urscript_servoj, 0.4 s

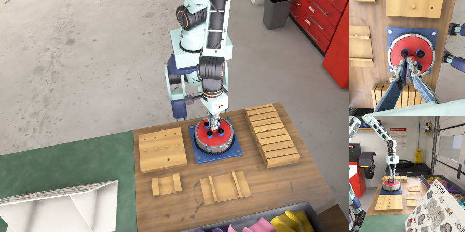R joints -27 30 -36 113 25 45 49, 476 -14 139, 1 1 -100, -95 -31 -1, 4. Torso joints 430. Base. Camera 1024 -134 903, -63 -2 -77, 13 98 -13
servoj([-0.4786, 0.5154, -0.6283, 1.9680, 0.4308, 0.7848, 0.8555])
rq_move(247)
set_torso([0.430])
set_base([0.000, 0.000, 0.0000])

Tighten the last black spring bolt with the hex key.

servoj([-0.5406, 0.5441, -0.6998, 1.9639, 0.4782, 0.8043, 1.0199])
rq_move(255)
set_base([0.000, 0.000, -0.0002])
